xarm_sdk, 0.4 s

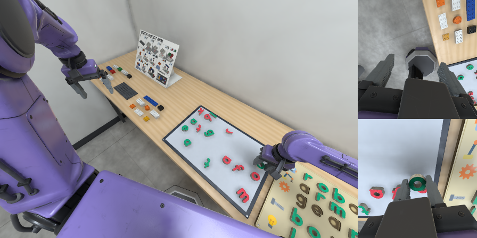R 371 -279 58, 1 1 -100, -23 -97 -1, 35. L 380 460 268, 0 0 -100, 57 -82 0, 94. Base. Camera 120 22 603, 56 18 -81, 31 -95 0
right.set_servo_cartesian([371.5, -279.3, 58.2, -179.2, -0.2, -13.1])
right.set_gripper_position(321)
left.set_servo_cartesian([379.8, 460.0, 268.3, 179.9, 0.0, 34.5])
left.set_gripper_position(850)
base.move(0.0, 0.0, 0.0)

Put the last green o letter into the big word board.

right.set_servo_cartesian([351.7, -423.1, 55.8, -180.0, 0.1, -12.9])
right.set_gripper_position(291)
left.set_servo_cartesian([379.8, 460.0, 268.5, 180.0, -0.1, 34.5])
